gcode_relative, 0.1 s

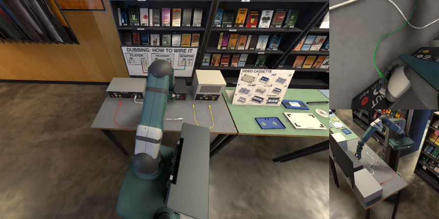R 57 -592 33, -52 -51 -69, 71 18 -67, 1, tips 19 35 107, 19 56 108, 6 45 63. Base. Head -75 52. Camera -40 101 750, 17 -60 -78, -96 -27 0

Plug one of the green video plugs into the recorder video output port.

G91 G1 X0.5 Y-0.8 Z0.2 A0.0 B0.0 C0.0 S0.0
